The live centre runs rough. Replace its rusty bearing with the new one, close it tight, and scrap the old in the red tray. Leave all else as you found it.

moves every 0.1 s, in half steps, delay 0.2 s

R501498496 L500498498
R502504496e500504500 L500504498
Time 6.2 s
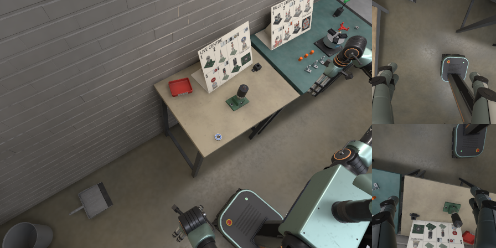C565 R673719407500600500433500426126t500425646i512574647m488574647e729692361 L512743251500600500567500574126t500575645i512426647m488426647e552653190

R502518498e500520500 L502518496e500520500
R500534498e500534500 L502534496e498536500
R501542496e500546502 L500544498e498542500
R502540496e500544500 L500542498e500542502
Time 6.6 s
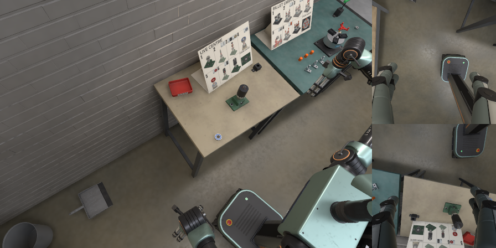C565 R673723407500600500433500426126t500425646i512574647m488574647e729697361 L512747251500600500567500574126t500575645i512426647m488426647e552657190

R502530498e501528496 L500532498e502536500
R502514496e501508496 L501514496e502518500
hold
hold
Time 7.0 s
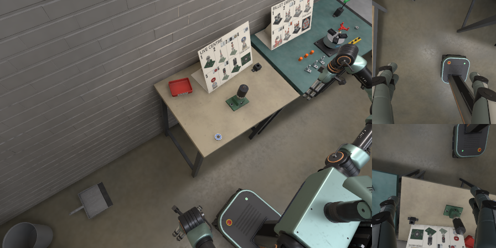C565 R673730407500600500433500426126t500425646i512574647m488574647e729703361 L512754251500600500567500574126t500575645i512426647m488426647e552663190

hold
hold
B501501499
B504505497
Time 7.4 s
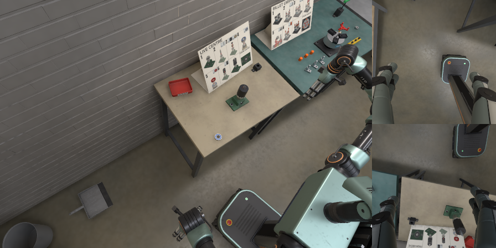C565 R673730407500600500433500426126t500425646i512574647m488574647e729704361 L512754251500600500567500574126t500575645i512426647m488426647e552664190

B509511494
B515518490
B521525486
B526531483
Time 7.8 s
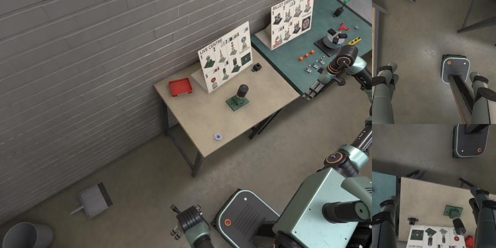C565 R671730406500600500432500427126t500425646i512574647m488574647e725703358 L507753253500600500568500573126t500575645i512426647m488426647e545664191

B530536480
B534541477
B537544475
L500500498 B540547473
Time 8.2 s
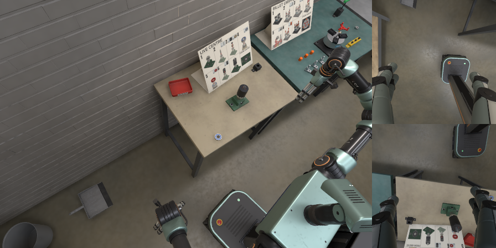C565 R660730401500600500427500431126t500425646i512574647m488574647e712703351 L487754258500600500573500569126t500575645i512426647m488426647e522664194

R498498498 B543550471
B545552470
B546553470
B545552470
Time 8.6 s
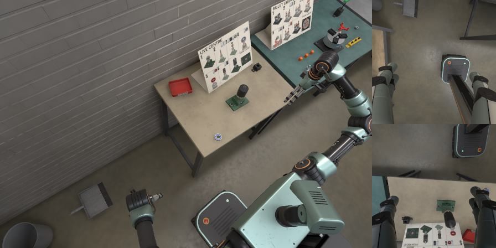C565 R645730397500600500422500438126t500425646i512574647m488574647e692703342 L460754269500600500578500562126t500575645i512426647m488426647e489664203

B544552470
B543550471
B541548473
B539546474
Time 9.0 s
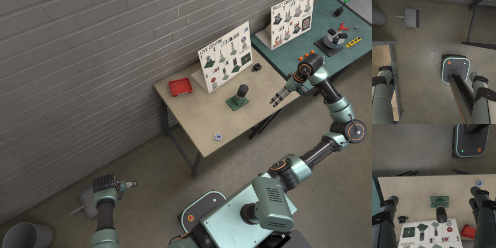C565 R627730393500600500416500445126t500425646i512574647m488574647e671704334 L432754283500600500584500555126t500575645i512426647m488426647e456664214

B534541476
B531537478
B527532482
B521525486
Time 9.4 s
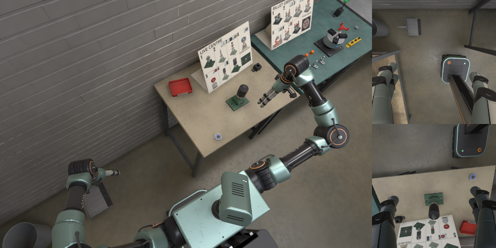C565 R614730391500600500412500452126t500425646i512574647m488574647e653704330 L411754296500600500588500548126t500575645i512426647m488426647e430664225

B516519489
B511513492
B506507496
hold
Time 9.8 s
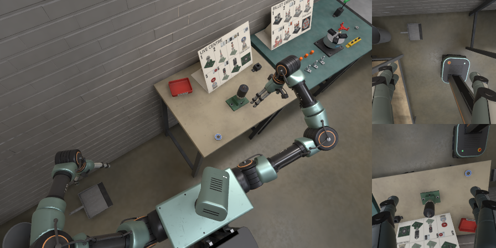C565 R607730391500600500411500455126t500425646i512574647m488574647e644704328 L401754303500600500589500545126t500575645i512426647m488426647e418664231

hold
hold
hold
hold
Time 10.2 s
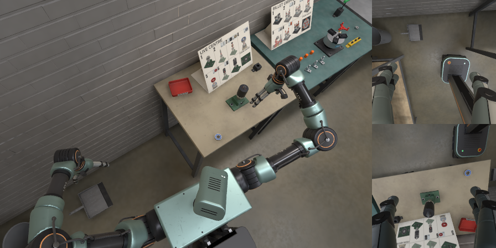C565 R608730391500600500411500455126t500425646i512574647m488574647e643704328 L402754303500600500589500545126t500575645i512426647m488426647e417664232

hold
hold
hold
R500500500500504500500t500501500i500499500m500499500
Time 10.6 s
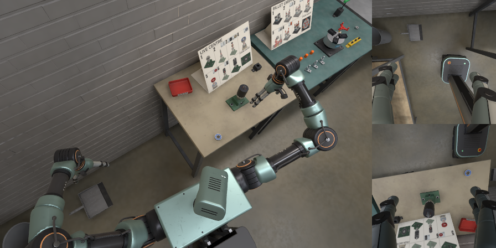C565 R607730391500600500411500455126t500425646i512574647m488574647e643704328 L401754303500600500589500545126t500575645i512426647m488426647e417664232

R496508516500520500500t500503501i500498501m500498501
R490518533500538500500t500511504i500492503m500492503
R481528554500554500500t500504500i500497500m500497500
R477536570502564500500t500509503i500493502m500493502
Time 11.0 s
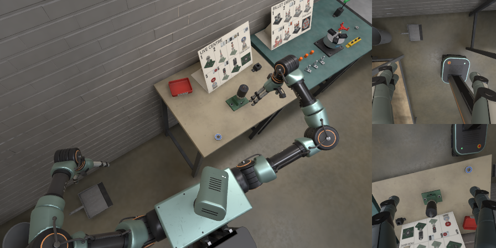C565 R607732395500600499405500469125t500429647i512571648m488571648e641697328 L402754303500600500589500545126t500575645i512426647m488426647e417664232

R476540582502576500500t500497497i500502498m500502498
R476540582502584500500t500499498i500499498m500499498
R475542584502590500500t500499497i500500498m500500498
R476540580502588500500t500503499i500497499m500497499
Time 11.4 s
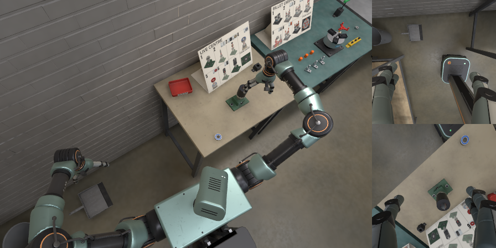C565 R601741412500600499403501524118t500432646i512567648m488567648e625680337 L401754303500600500589500545126t500575645i512426647m488426647e417664232

R479536572502580500500t500504500i500496500m500496500
R483530558504570501500t500508500i500492500m500492500
R489522543504560501500t500510500i500488500m500488500
R493512525502546500500t500509500i500488500m500488500
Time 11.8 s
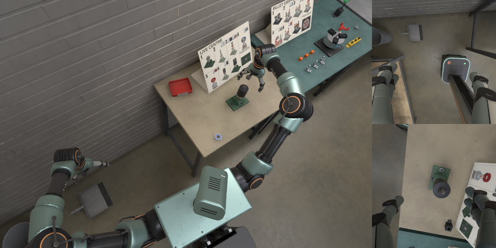C565 R596750428500600499434501575108t500437646i512562647m488562647e608679350 L401754304500600500589500545126t500575645i512426647m488426647e417664232

R497504512502528500500t500506500i500495500m500495500
Rt500505500i500496500m500496500
Rt500502501i500493500m500493500
Rt500515501i500483500m500483500
